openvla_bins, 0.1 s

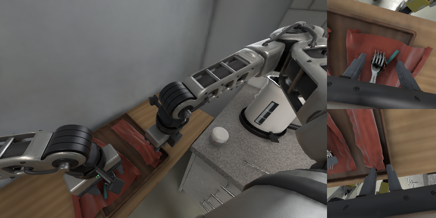R -12 120 403, -19 66 73, 70 -43 57, 23. L -165 214 365, 0 71 71, -71 50 -50, 66. Base. Head -22 45. Camera 449, 0 -71 -71

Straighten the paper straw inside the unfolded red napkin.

128 128 128 128 128 128 54 128 129 129 128 128 128 154 128 128 128 128 128
